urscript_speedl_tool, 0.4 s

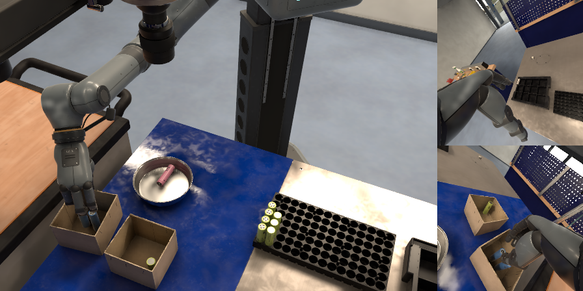R -277 734 550, 1 100 -7, 18 -7 -98, 25, tips 17 26 124, 25 67 125, 6 67 124, -13 40 67. L 446 362 581, 0 100 0, -35 0 94, 96, tips 17 13 122, 29 -106 123, 6 -107 125, -18 -107 121. Camera 841, 1 71 70, 100 -1 0

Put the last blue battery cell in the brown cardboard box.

speedl(in_tool([0.058, -0.038, -0.162, 0.00, 0.00, 0.00]), a=5) # right
rq_move(191) # right
set_thumb([0.000, 0.004, 0.000]) # right
set_index([0.000, 0.000, 0.000]) # right
set_middle([0.000, 0.000, 0.000]) # right
set_ring([0.000, 0.000, 0.000]) # right
speedl(in_tool([0.000, 0.000, 0.000, 0.00, 0.00, 0.00]), a=5) # left
rq_move(0) # left
set_thumb([0.000, 0.000, 0.000]) # left
set_index([0.000, 0.000, 0.000]) # left
set_middle([0.000, 0.000, 0.000]) # left
set_ring([0.000, 0.000, 0.000]) # left
